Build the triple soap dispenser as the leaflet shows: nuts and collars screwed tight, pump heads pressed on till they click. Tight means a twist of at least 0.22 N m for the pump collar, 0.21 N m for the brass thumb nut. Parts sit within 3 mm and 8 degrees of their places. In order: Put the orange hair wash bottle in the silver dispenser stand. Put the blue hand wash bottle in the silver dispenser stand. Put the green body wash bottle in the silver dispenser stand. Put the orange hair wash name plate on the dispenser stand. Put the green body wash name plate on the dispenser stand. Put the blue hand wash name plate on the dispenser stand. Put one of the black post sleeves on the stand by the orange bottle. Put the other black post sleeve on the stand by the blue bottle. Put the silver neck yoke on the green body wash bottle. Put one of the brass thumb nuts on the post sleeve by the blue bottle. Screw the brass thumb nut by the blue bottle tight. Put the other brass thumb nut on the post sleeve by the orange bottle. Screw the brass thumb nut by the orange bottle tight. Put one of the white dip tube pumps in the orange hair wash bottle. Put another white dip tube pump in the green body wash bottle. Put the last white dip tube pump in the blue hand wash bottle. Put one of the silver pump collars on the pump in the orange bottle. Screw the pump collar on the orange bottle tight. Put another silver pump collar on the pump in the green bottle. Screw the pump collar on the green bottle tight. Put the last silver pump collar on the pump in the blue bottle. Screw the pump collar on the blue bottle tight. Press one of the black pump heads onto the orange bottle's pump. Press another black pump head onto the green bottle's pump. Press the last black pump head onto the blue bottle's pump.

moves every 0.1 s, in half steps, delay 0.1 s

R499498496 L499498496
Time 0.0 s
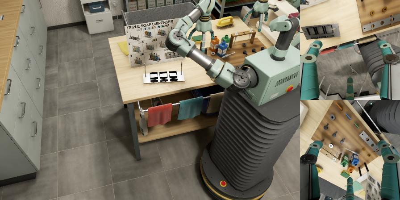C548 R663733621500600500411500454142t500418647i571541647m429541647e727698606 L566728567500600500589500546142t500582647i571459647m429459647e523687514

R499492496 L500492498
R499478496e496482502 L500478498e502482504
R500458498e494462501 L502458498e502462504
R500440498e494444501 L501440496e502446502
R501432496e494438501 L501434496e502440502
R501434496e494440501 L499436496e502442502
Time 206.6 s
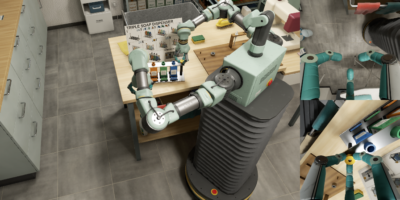C548 R540777584501600500454500589021t500481644i516508644m484508645e604697606 L480732463500600500573500568044t500530632i526485633m474485633e496705403

R504496499500640502500
R502496498500648500500t500518490i473487482m527486482
R504498498500652500500t500521488i469486478m530484478e501532504
R504498499500652500500t500524486i466484474m532482474
R504498499500652502500t500525485i465483472m534481472
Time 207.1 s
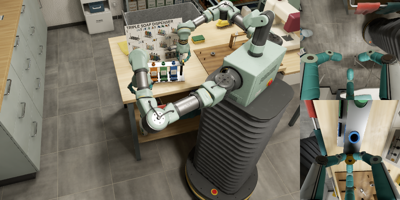C548 R540777584500600500541500591020t500481644i516507644m484508645e605701607 L480732463500600500573500568044t500530632i526485633m474485633e496705403

R504498499500652500500
R502498500500654500500i465483472
R502498500500654500500
R502496500500654500500
R502496500500652502500
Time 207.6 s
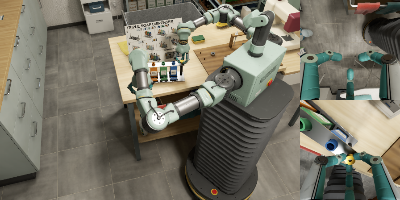C548 R540777584500600500599500512020t500482644i516508644m484506644e606707608 L480732463500600500573500568044t500530632i526485633m474485633e496705403

R504496499500652502500m535484473
R504496499500652502500
R504496499500652500500e498538498
R504496499500654500500
R504496499500654500500
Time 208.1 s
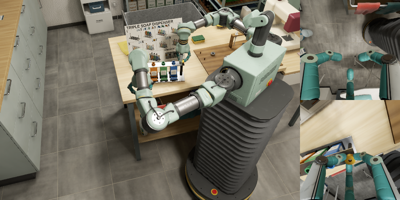C548 R540777584500600500561500421020t500482644i516509644m484506644e607713609 L480732463500600500573500568044t500530632i526485633m474485633e496706403

R504498499500654500500m535485472
R504498499500652500500
R504496498500652500500
R504496498500652500500
R504496498500652500500
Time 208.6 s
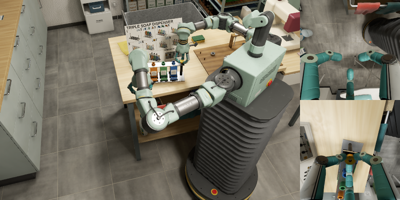C548 R540777584500600500464500407020t500482644i516509644m484506644e607720608 L480732463500600500573500568044t500530632i526485633m474485633e496706403

R504496499500652502500e499548490
R504496499500650502500m536486472
R504496499500638502500
R504496499500616500500
R504496498500580500500
